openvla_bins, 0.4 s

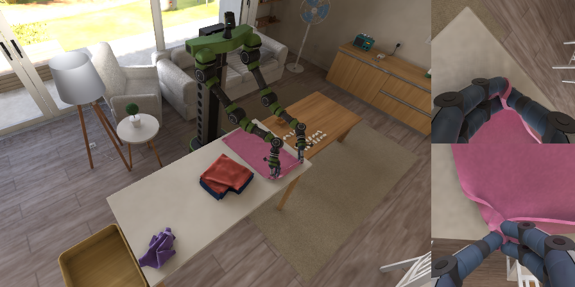R 417 221 1587, 24 84 49, 66 -51 55, 0, tips 0 -9 145, 12 6 146, -12 4 145. L 637 124 1701, 6 98 20, -22 21 -95, 0, tips 0 8 146, 12 -6 148, -12 -3 148. Base. Camera 2140, 5 -66 -75

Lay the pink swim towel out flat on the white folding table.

130 137 130 128 128 128 0 128 128 128 128 128 128 128 128 128 132 140 130 126 126 125 0 128 128 128 128 128 128 128 128 128 128 128 128
